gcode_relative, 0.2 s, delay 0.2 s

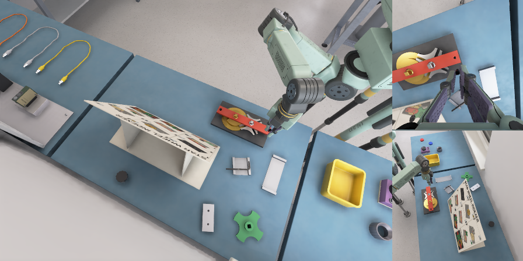R 535 200 104, 0 0 -100, -72 69 0, 8. Base. Camera 823 507 776, -1 -40 -92, -100 -2 2

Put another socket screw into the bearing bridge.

G91 G1 X-3.1 Y-5.1 Z-7.2 A0.0 B0.0 C5.2 S6.0
